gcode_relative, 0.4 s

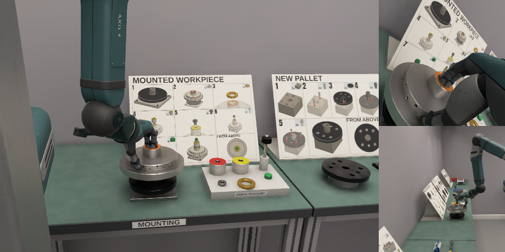R 426 -274 122, 26 -20 -94, 74 -59 33, 51, tips 15 12 125, 22 78 125, 8 78 126. Camera -328 -173 483, 90 -26 -35, -27 -96 3

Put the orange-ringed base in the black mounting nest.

G91 G1 X0.7 Y-0.5 Z-7.6 A-0.3 B-1.6 C-0.3 S36.6
